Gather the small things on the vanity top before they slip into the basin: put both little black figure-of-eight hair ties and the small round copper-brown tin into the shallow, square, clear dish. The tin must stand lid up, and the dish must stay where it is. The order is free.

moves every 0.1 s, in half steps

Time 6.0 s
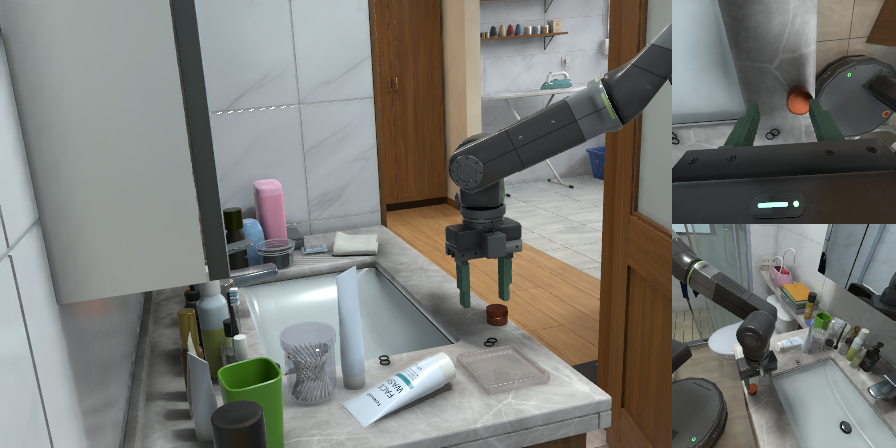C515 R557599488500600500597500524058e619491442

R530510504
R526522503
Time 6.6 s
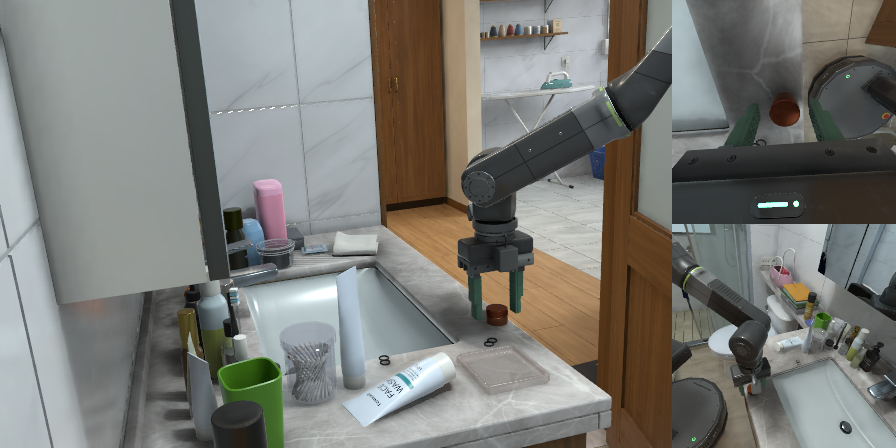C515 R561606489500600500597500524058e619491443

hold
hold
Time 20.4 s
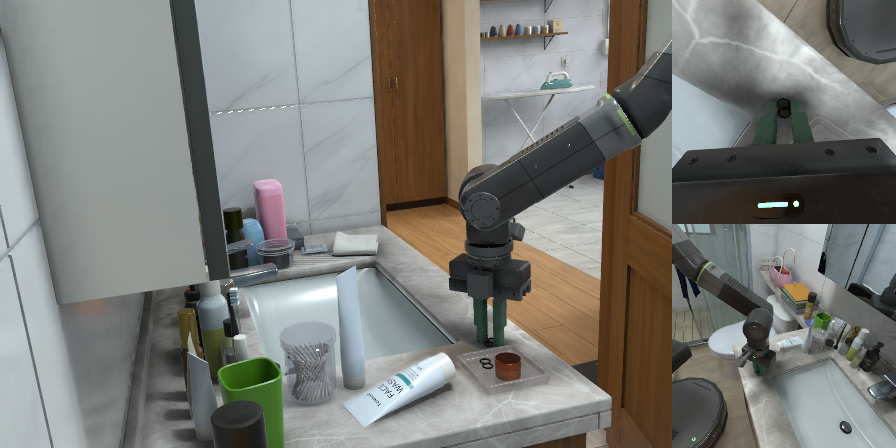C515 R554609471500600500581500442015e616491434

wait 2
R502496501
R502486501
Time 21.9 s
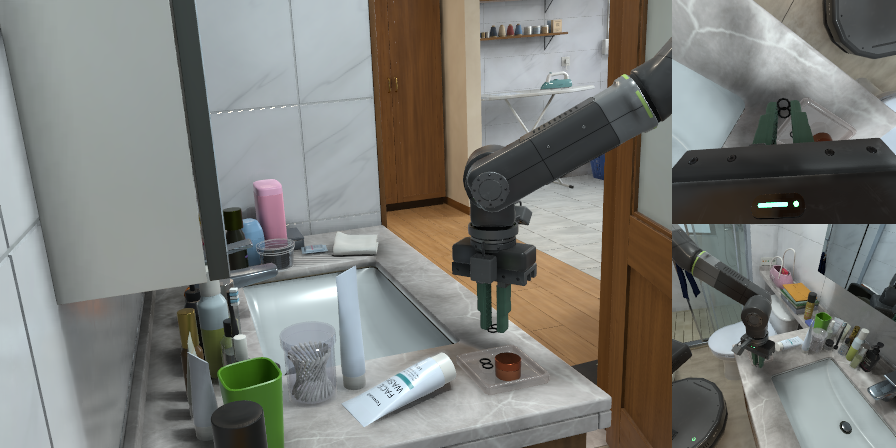C515 R555601465500600501578500438015e621487430

R506504433498516499500
R505512445499514502500
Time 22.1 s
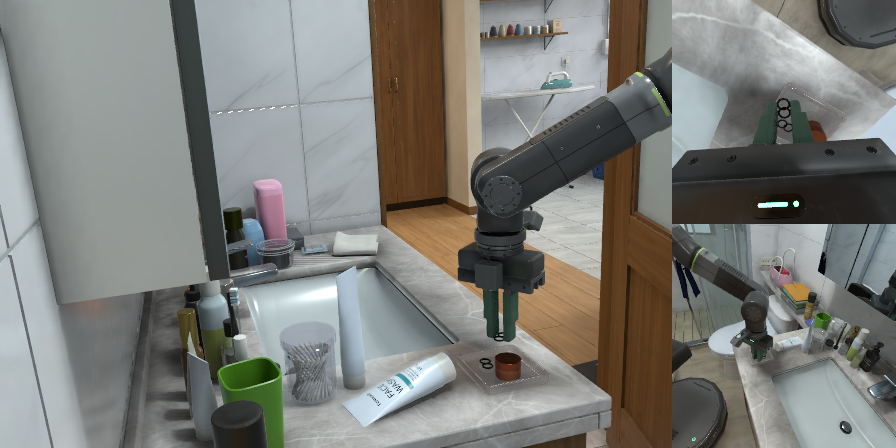C515 R555601457500600500575500433015e622486427

R504522464500512500500
R503524482
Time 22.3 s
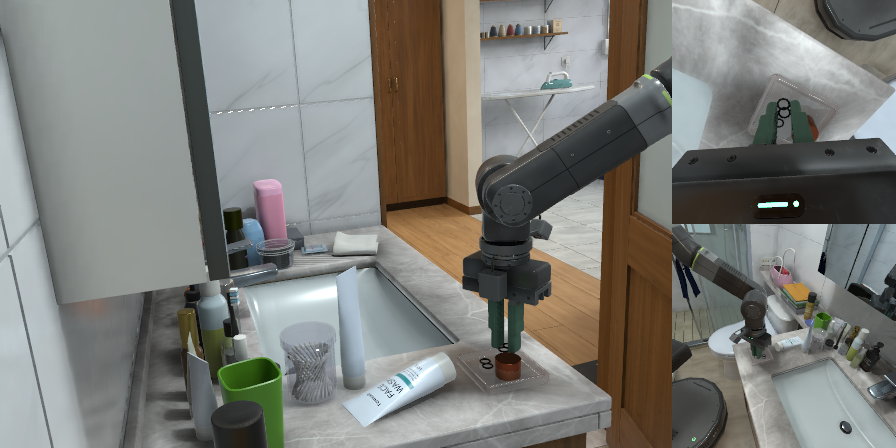C515 R556603453500600501571500430015e622486425

R502522494498502499500
R502512499499502502514
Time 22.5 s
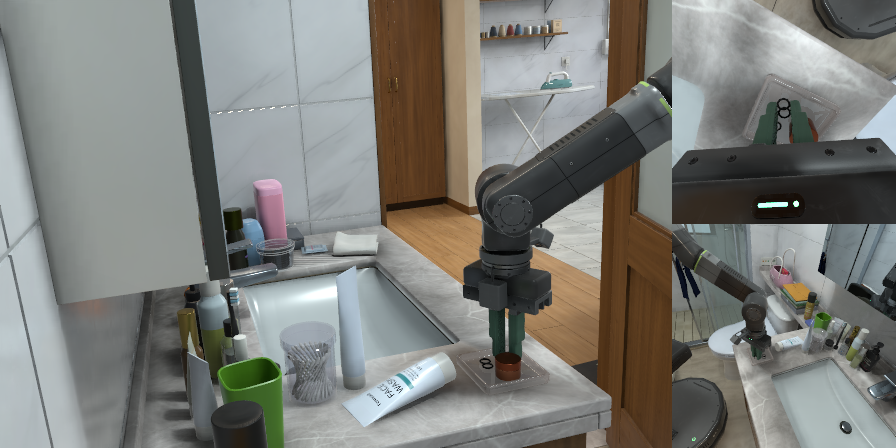C515 R556606453500600500571500429015e620487425

R502504499499502502506
R502500499500500500500
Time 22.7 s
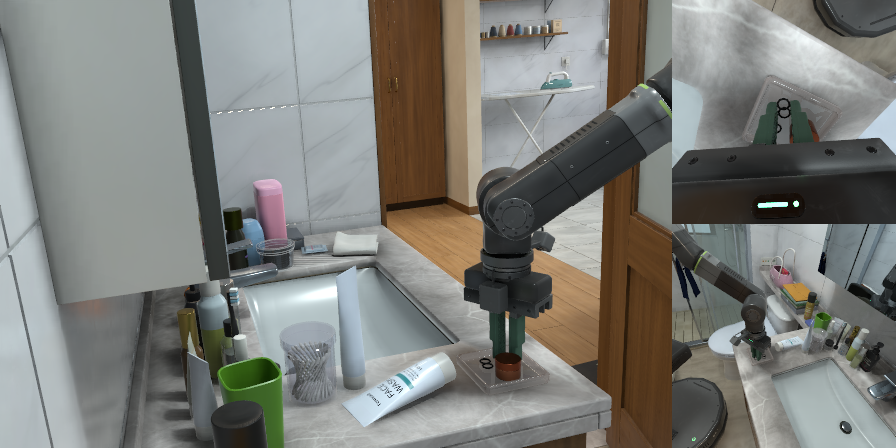C515 R556607452500600500570500429015e620487425

hold
hold
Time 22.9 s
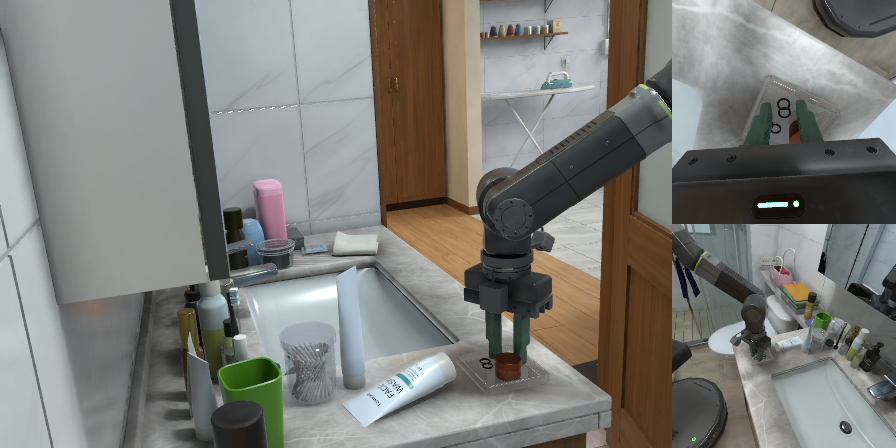C515 R556607453500600500570500429028e620487425

hold
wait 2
R501486498
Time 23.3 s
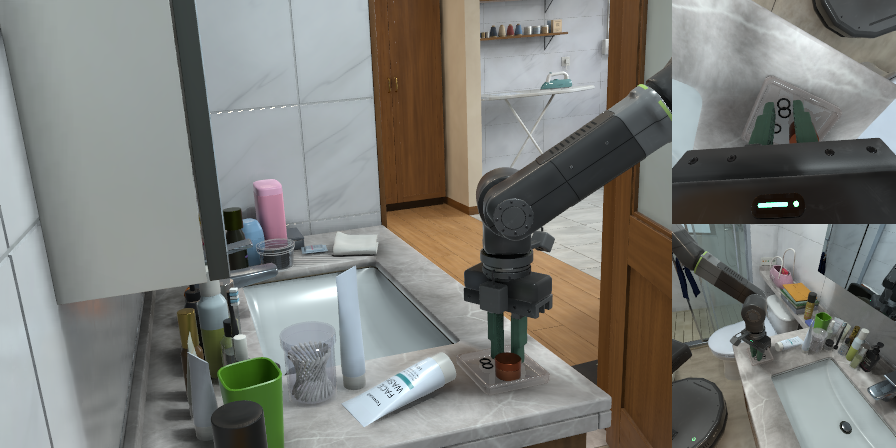C515 R556607453500600500570500429021e620487425

R501470498500500500540
R501444498500500500540
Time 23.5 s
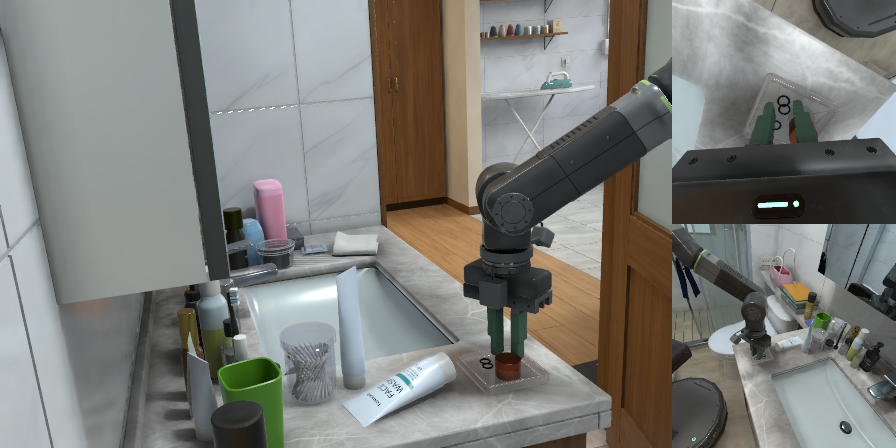C515 R556604452500600500570500429021e621486425

R502424501500500500540
R502416501500500500540
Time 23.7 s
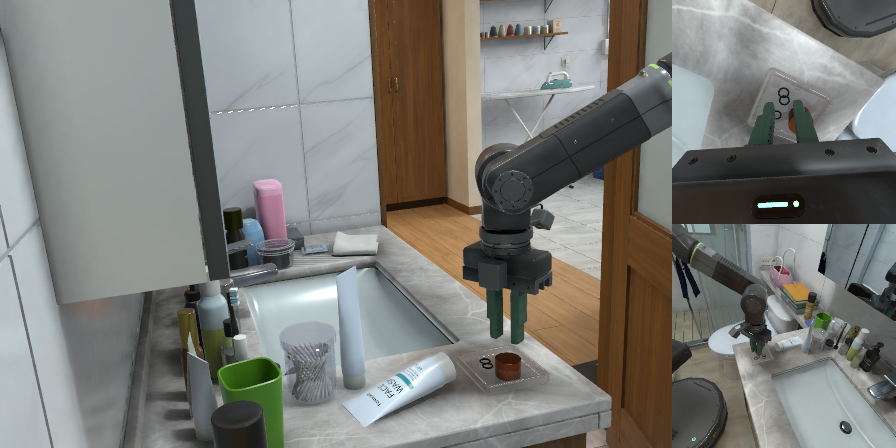C515 R556596452500600500570500429031e626483424

R502422499500500500539
R502436499
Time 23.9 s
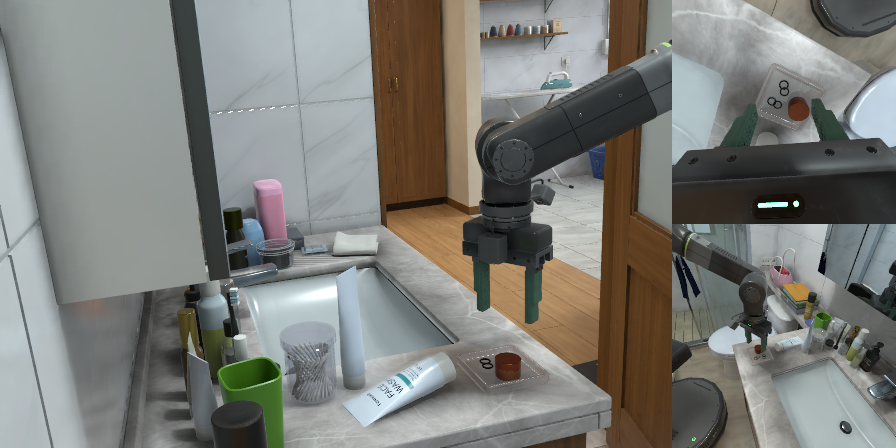C515 R556588452500600500570500429070e630481423

R501448498
R500466500
